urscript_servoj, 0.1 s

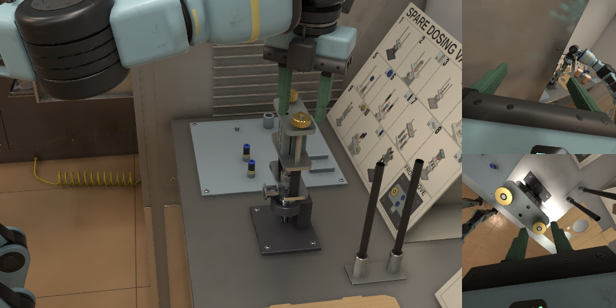R joints 118 54 -91 69 -87 99 -32, 554 -457 254, -2 0 -100, 73 -69 -1, 42. L joints 64 117 -4 142 -40 17 1, 332 211 546, 70 -70 -14, -70 -71 7, 110. Torso joints 467. Base. Camera 210 -1063 646, 30 77 -56, 93 -35 2
servoj([2.0641, 0.9509, -1.5873, 1.2103, -1.5221, 1.7336, -0.5508]) # right
rq_move(157) # right
servoj([1.1243, 2.0391, -0.0762, 2.4842, -0.7015, 0.2983, 0.0159]) # left
rq_move(0) # left
set_torso([0.467])
set_base([0.000, 0.000, 0.0000])

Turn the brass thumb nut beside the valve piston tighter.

servoj([2.0510, 0.9577, -1.5952, 1.2251, -1.5280, 1.7119, -0.9632]) # right
servoj([1.1237, 2.0400, -0.0757, 2.4845, -0.7014, 0.2976, 0.0164]) # left
